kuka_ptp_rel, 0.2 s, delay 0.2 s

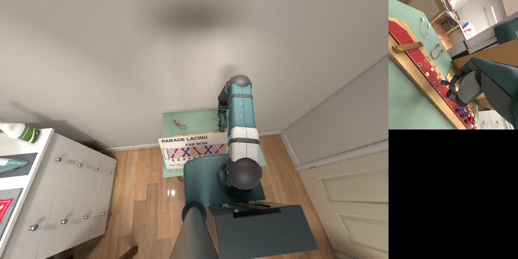R joints 11 77 77 77 159, 427 -71 80, -22 26 -94, -97 -11 20, 0, tips 17 37 107, 19 51 108, 7 44 65. Torso joints 833. Base. Head -6 63. Camera 2 166 965, 45 -4 -89, -10 -100 0

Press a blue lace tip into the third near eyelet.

PTP_REL {A1 -6.81, A2 -0.64, A3 2.53, A4 -0.88, A5 -10.55}
SET_thumb({thumb_x -0.4, thumb_y 1.9, thumb_z -1.8})
SET_index({index_x 0.0, index_y -1.0, index_z -1.0})
SET_middle({middle_x 0.0, middle_y 1.0, middle_z -1.1})
